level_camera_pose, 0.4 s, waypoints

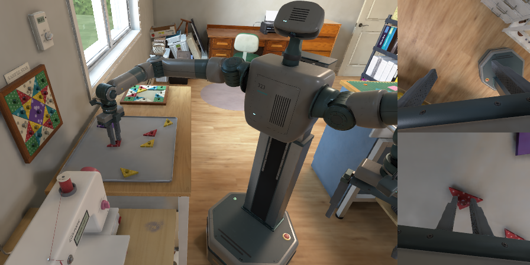R -381 721 971, 1 100 0, 44 -1 90, 28. L 396 476 331, 0 100 0, -70 0 71, 128. Base. Camera 1594, 3 56 83, 100 -5 0
R405680493501600500544499590028 L599619333500600500430500571128 B500500500

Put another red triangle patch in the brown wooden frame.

R405681493501600500544499590028
